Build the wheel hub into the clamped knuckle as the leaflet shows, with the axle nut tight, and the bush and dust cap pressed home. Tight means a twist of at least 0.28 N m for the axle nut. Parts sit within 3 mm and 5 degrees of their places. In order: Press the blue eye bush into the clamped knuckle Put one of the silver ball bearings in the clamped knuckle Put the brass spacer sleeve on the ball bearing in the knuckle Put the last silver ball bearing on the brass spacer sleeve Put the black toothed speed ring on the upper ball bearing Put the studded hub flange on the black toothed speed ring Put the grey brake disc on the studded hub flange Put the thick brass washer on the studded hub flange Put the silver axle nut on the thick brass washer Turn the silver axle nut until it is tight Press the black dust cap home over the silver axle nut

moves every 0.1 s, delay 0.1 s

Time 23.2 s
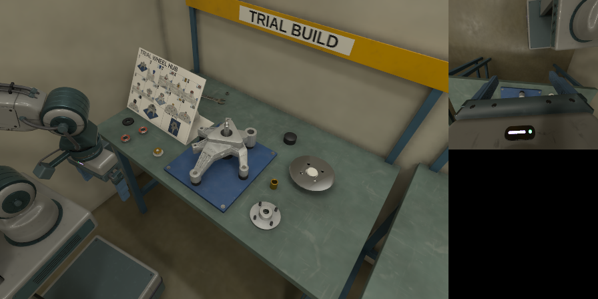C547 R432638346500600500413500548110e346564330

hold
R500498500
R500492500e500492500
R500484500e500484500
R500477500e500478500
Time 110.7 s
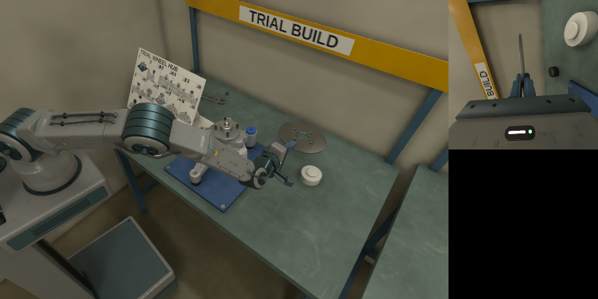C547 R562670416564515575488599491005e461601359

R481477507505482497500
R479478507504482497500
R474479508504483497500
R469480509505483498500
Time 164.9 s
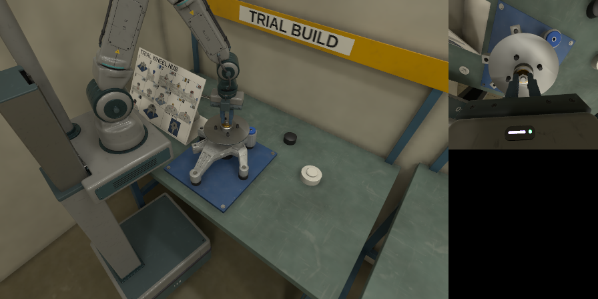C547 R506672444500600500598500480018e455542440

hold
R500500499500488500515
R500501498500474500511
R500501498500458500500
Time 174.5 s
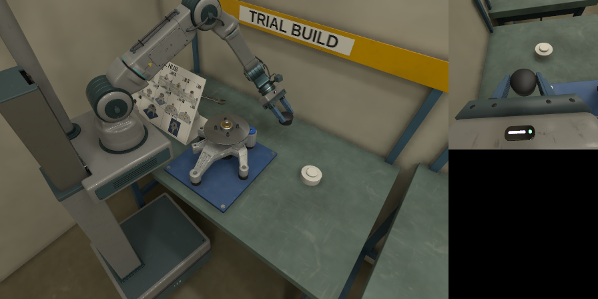C547 R567678463559561448434501425055e483575464

R469449494499506501500
R464453493500506500500
R459458492500507500500
R452468491499506500500
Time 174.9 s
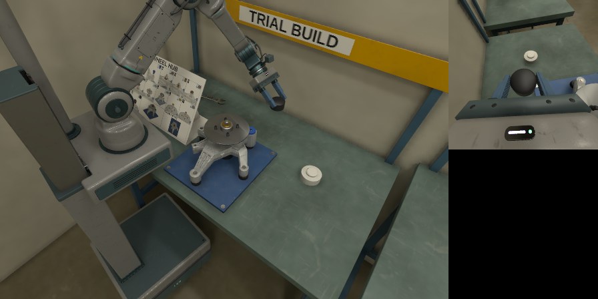C547 R553659461555562444428501431055e471559459

R447479491499506500500
R443491490500505500500e474478491
R441499490500506501500
R441505489500506501500
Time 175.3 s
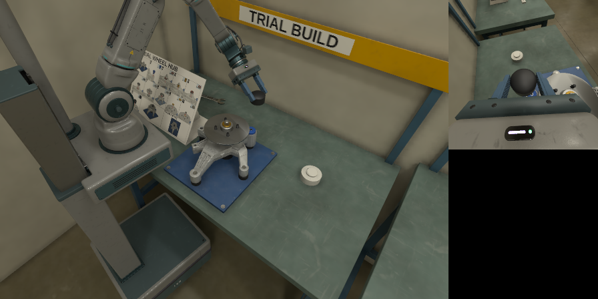C547 R531654457551562440423501436055e459549455

R441509490499506500500
R444513491499505500500
R448515491500505501500
R460513493500504501500
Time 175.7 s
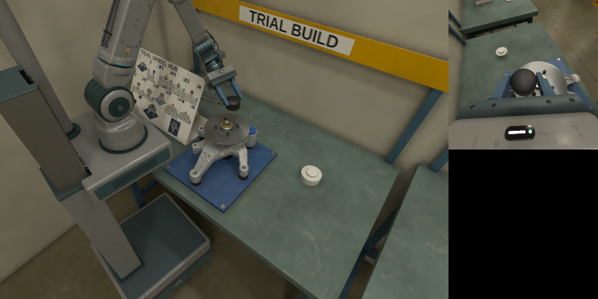C547 R508658453547561436419500441055e453546456

R472509495500503500500
R485505497
hold
hold
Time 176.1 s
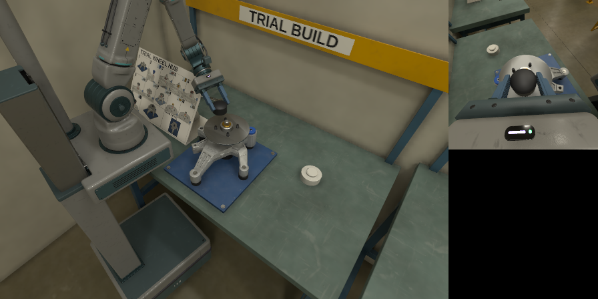C547 R501661452545561435418500443055e451546458

hold
R506501491
R512502482
R516503476
R516504478
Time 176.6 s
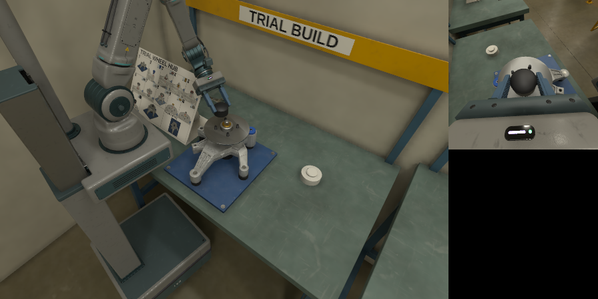C547 R504661447545561435418500443055e453546456

R511509485
R505515493
R501518498500500500500
R500517500
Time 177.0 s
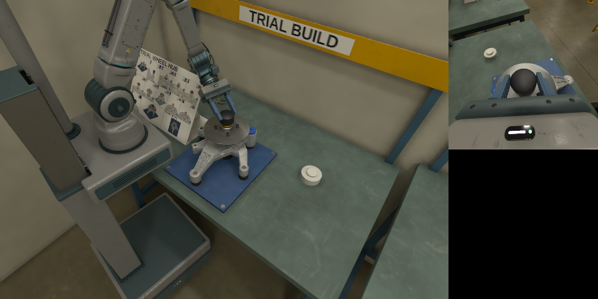C547 R507666442545561435418500443055e457549457

R500515501
R500512500
R499507500
R500506500501500501500
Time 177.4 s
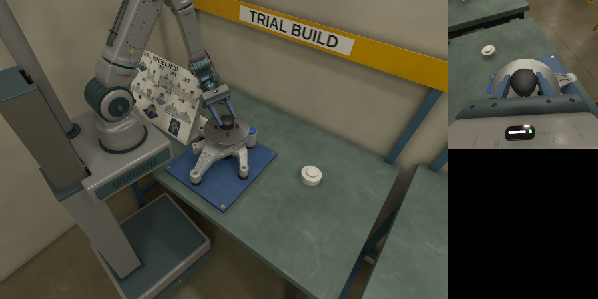C547 R507670442545560434418500443055e460552460

hold
hold
R500502500
R500499500
R500498500
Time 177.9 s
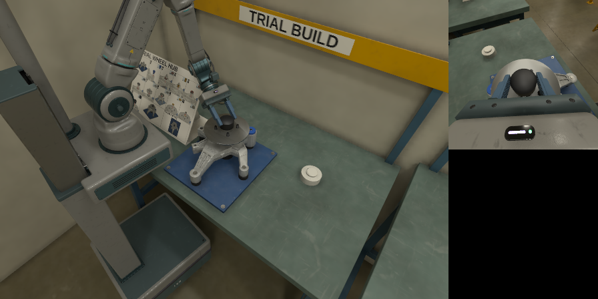C547 R507670442545561435418500443055e459551460

hold
hold
R500500500
hold
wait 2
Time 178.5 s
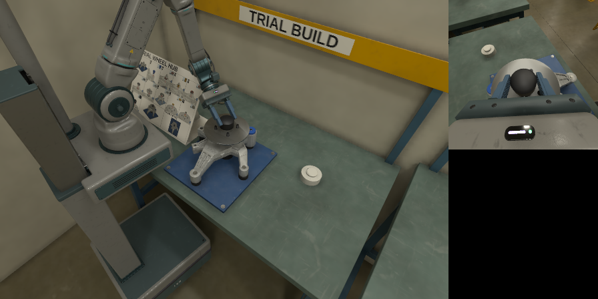C547 R507670442545562435418500443055e459551459

R500500500500500500525
hold
hold
hold
R499495501
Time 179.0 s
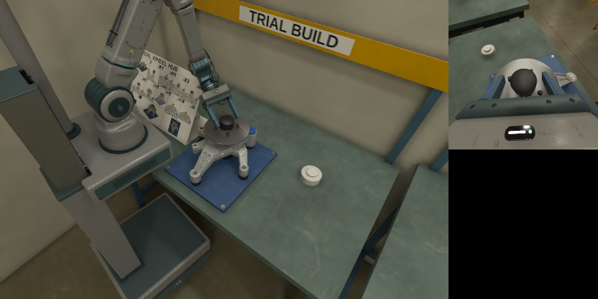C547 R507670442545562435418500443080e459551459

R497483504
R494470509
R490459514
R486455520
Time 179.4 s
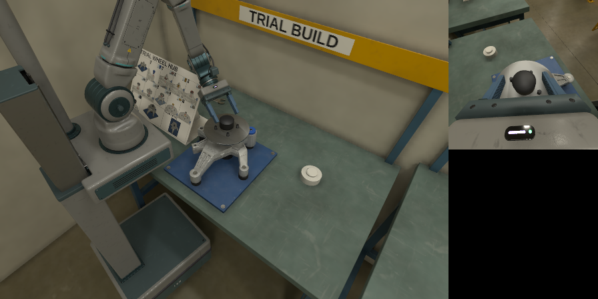C547 R506662444545562435418500443080e452545454

R483456525499500500500
R483463525
R486473520
R491483513
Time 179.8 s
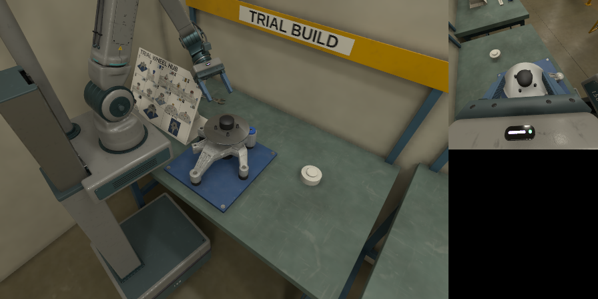C547 R499645454545562435418500443080e441539448

R496492506
hold
hold
hold
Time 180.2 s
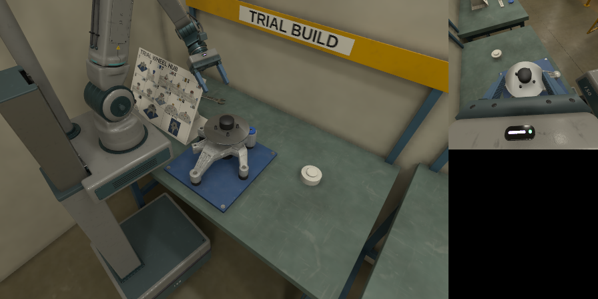C547 R497642457544562435418500443080e440538448

hold
hold
R500500499
hold
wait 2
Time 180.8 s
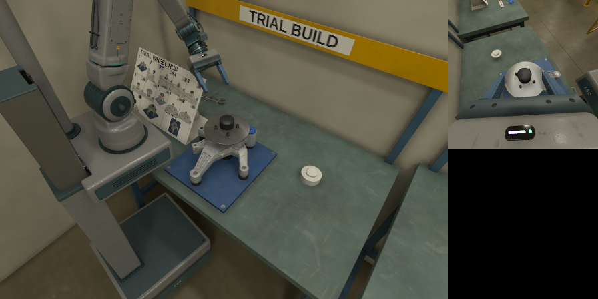C547 R497642456544562435418500443080e440538448

hold
hold
hold
hold
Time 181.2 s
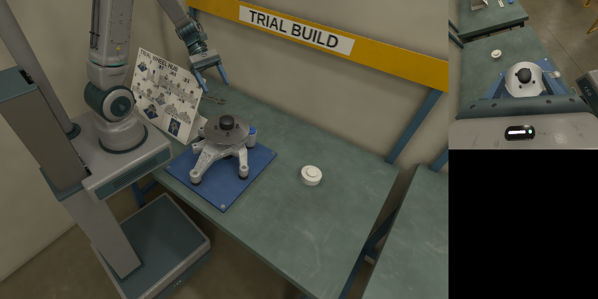C547 R497642456544562435418500443080e440538448

hold
hold
hold
hold
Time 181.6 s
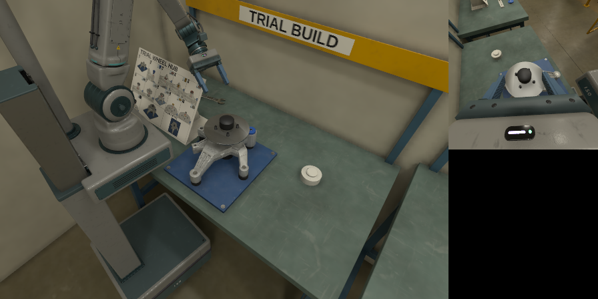C547 R497642456544562435418500443080e440538448

done
